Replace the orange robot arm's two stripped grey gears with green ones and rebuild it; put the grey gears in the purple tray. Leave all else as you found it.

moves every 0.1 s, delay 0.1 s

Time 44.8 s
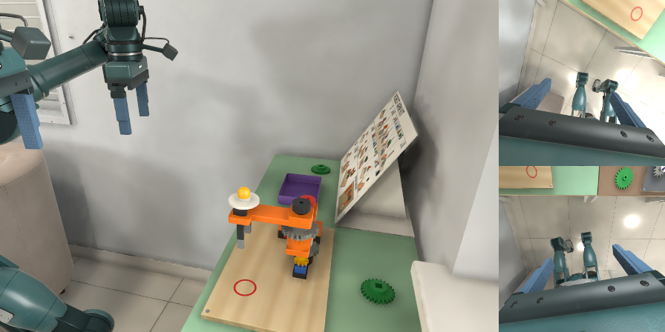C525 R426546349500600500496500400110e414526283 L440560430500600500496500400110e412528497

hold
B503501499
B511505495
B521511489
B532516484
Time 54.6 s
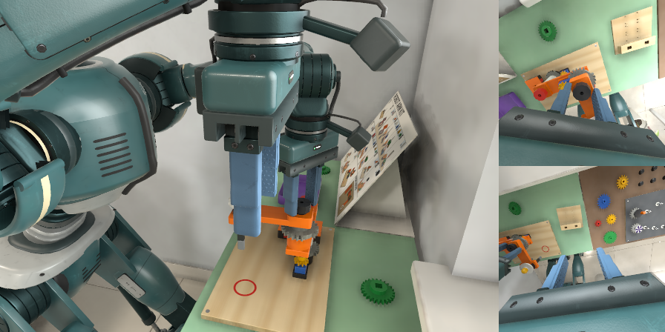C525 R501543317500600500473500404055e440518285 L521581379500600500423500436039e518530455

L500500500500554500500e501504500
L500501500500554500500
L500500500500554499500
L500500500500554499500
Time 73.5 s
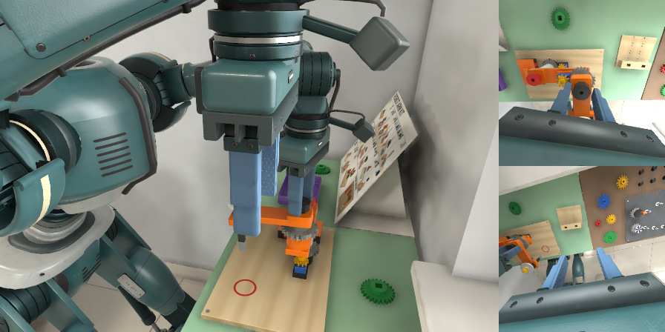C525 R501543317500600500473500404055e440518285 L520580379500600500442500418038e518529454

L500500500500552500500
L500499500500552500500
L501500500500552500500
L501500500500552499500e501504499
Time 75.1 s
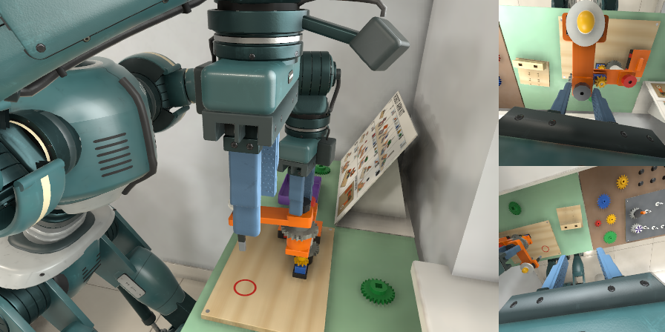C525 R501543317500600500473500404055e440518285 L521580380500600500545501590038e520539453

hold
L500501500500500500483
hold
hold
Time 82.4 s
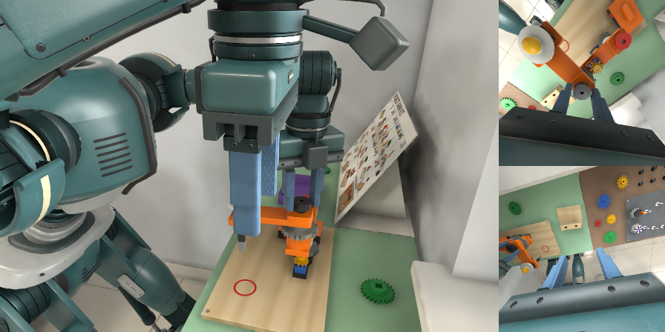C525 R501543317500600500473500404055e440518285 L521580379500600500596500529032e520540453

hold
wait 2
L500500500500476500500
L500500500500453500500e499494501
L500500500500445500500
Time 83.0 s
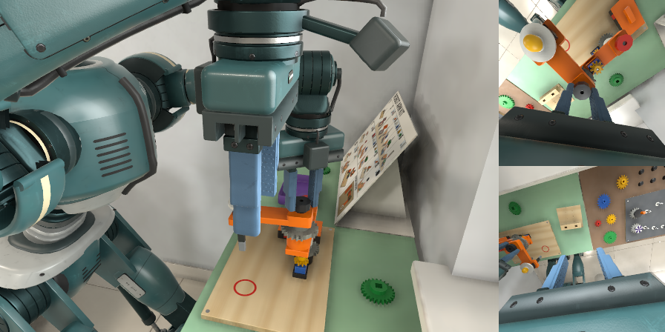C525 R501543317500600500473500404055e440518285 L521580379500600500591500541030e520540453

L499500500500445500500
L499500499500444500500
L499500499500444500500e499493501
L499499500499444500500
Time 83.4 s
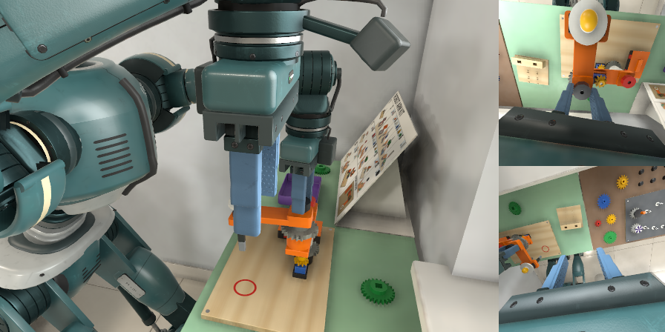C525 R501543317500600500473500404055e440518285 L521580379500600500532500595030e520538453

L499499500499444500500
L499499500500444500500
L499499499499444500500e499493501
L499499499499444500500
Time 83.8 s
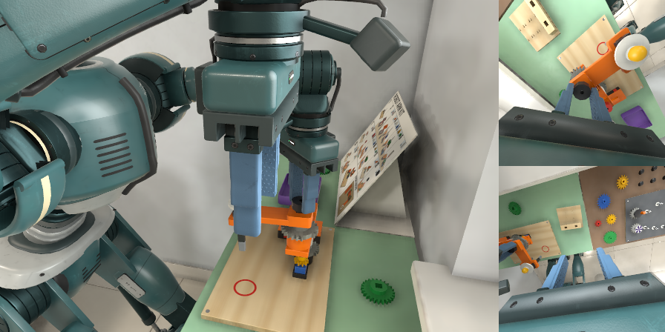C525 R501543317500600500473500404055e440518285 L521580380500600500461500592030e519536454

L498499499499444500500
L498499499499444500500e498492501
L499500499499444500500
L499500499499445500500
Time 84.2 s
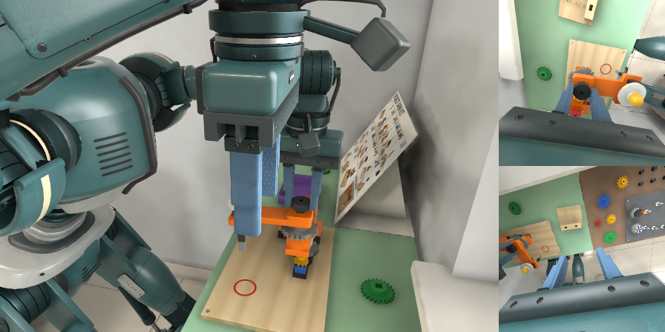C525 R501543317500600500473500404055e440518285 L521580380500600500405500533030e519533454

L499500498499444500500e498492500
L499500498499444500500
L499501498499444500500
L499501498499444500500
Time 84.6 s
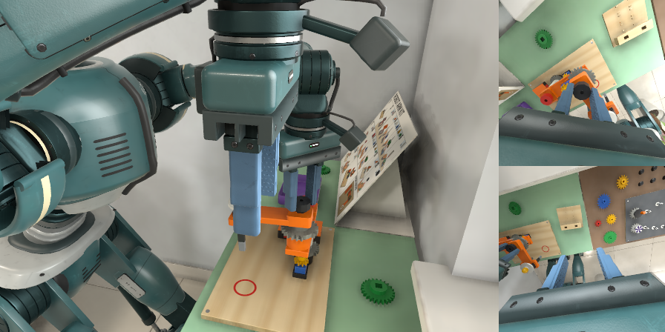C525 R501543317500600500473500404055e440518285 L520580380501600500417501444030e518530454

L500501499500444500500e497490500
L500501499499444501500
L501501499499444500500
L501500499500444500500e497491500
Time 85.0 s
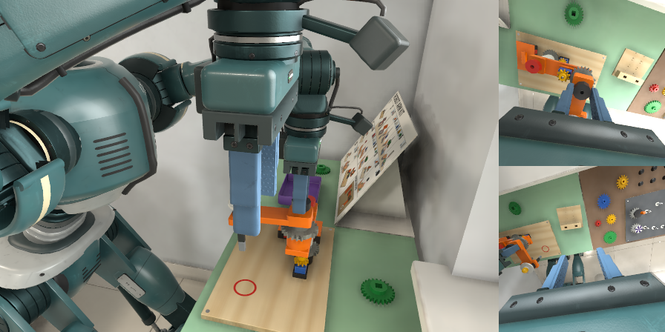C525 R500543317500600500473500404055e440518285 L520580379501600500486500401030e517526454

L501500499500443500500
L501500499499444500500
L501499499499448500500e496489500
L501498500500467500500
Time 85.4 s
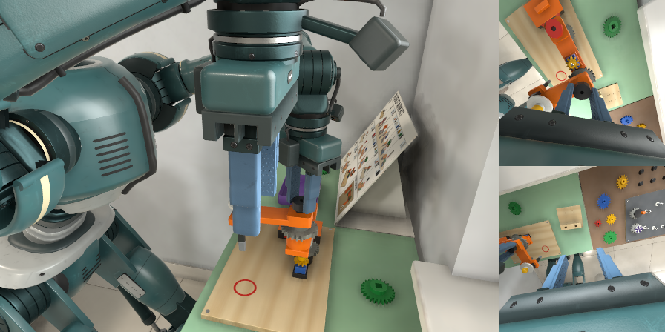C525 R500543317500600500473500404055e440518285 L521580379500600501555500417030e516523454

L500497500
hold
hold
hold
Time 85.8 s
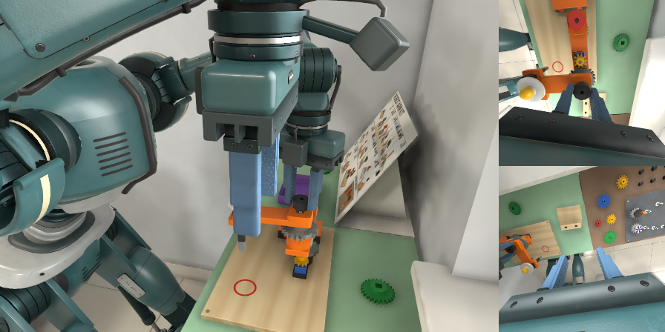C525 R501543317500600500473500404055e439518285 L521579379500600500583500444030e515520454

hold
hold
L500493501
L499486502
L497482504500502500500
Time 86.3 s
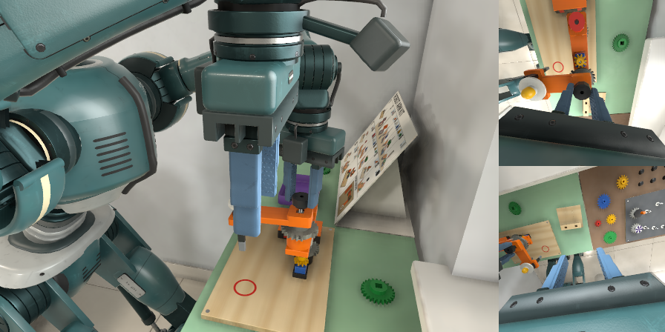C525 R501543317500600500473500404055e439518285 L521577379500600500583500444030e515520454

L496484509500504500500
L493494515500508500500
L490507522500512500500
L488522530500517500500
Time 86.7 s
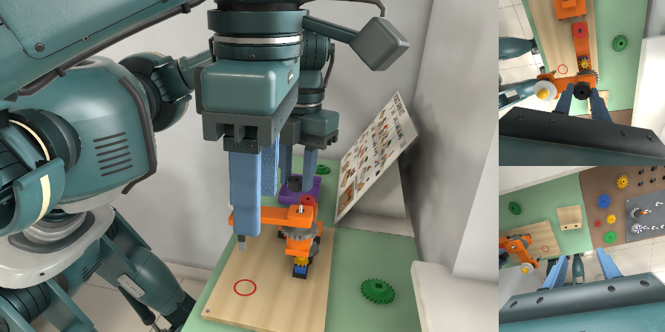C525 R500543317500600500473500404055e439518285 L519572383500600500579500439030e514518458

L488533536500519500500
L487538538501520500500e503517536
L485539536501520501500e501517533
L484541535500519501500
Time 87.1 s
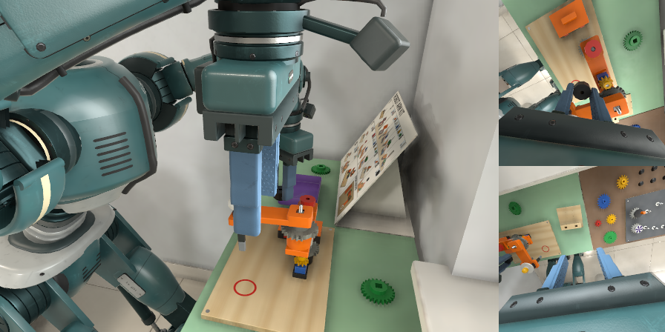C525 R501543317500600500473500404055e439518285 L513586399501600500557499418030e516524473

L485543535500518500500
L487545532500517500500
L489548527501515500500
L492550518501511500500e501523510
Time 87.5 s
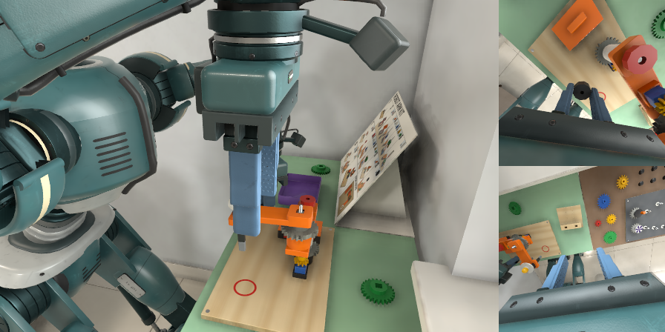C525 R501543317500600500473500404055e440518285 L507603412500600499536499407030e515534486

L494550510500506500500e503522501
L496541504500502500500
L498530501
L499520500
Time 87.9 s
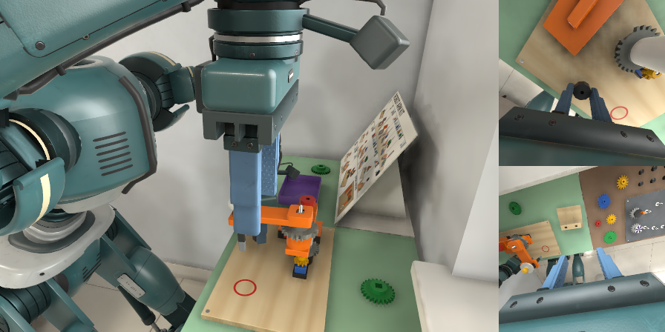C525 R501543317500600500473500404055e439518285 L504625417500600500526500403030e516544487

L500512499500500500515
L501505500500500500509
hold
L500500500
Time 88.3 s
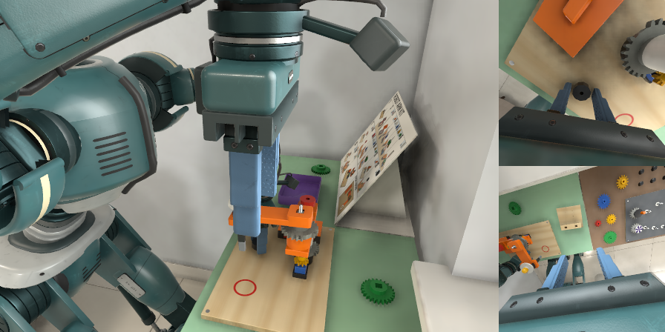C525 R501543317500600500473500404055e439518285 L504629417500600500526500403039e517547486

hold
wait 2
R504505512e502493505 L499486501
R509511527500500499500e508489510 L498472503500499500505
R514515542e518490514 L496459508499495500500
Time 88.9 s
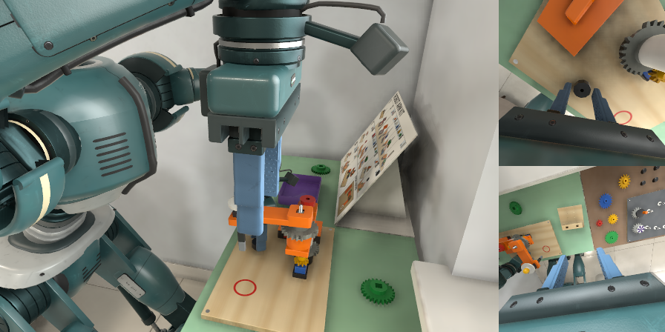C525 R502544321500600500473500404055e440517286 L504625417500600500526500403039e517546487

R516519550499500499500e526493517 L492452513500490500500
R517523555499500498500e531494521 L490449516500486500500
R517523556e532495524 L489453515500486500500
R517521556e533495528 L492468511500489500500
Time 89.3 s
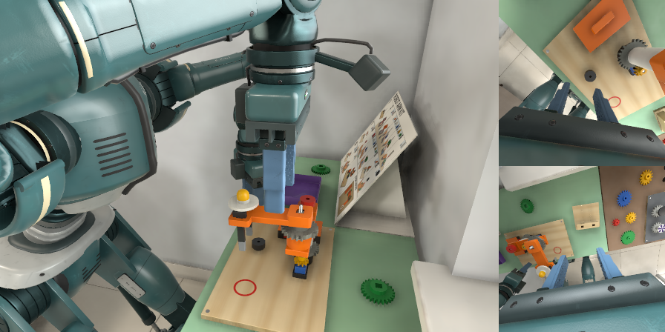C525 R509553342502600499473499404055e450513293 L501605423501600499540499409044e512536495

R518520555501500498500e533496531 L495484507501493500500
R519521554e532499534 L498495504501496501500
R519523554500500498500e533502537 L499498502500498501500
R517529547e529506534 L500499501
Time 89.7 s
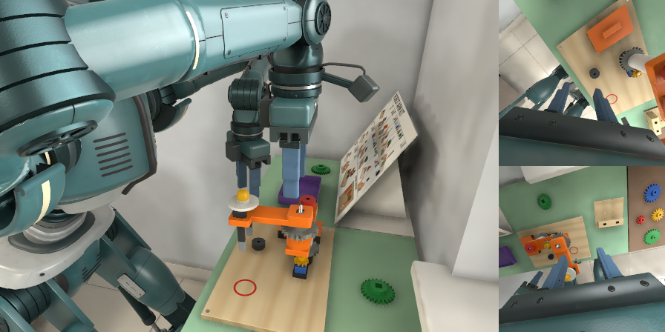C525 R516562366504600499473500404055e464511307 L499599426500600500549500413044e509532499

R513533537 L501500500500499500500
R508532522 L501500500
R503525510 L500500500
R500515504
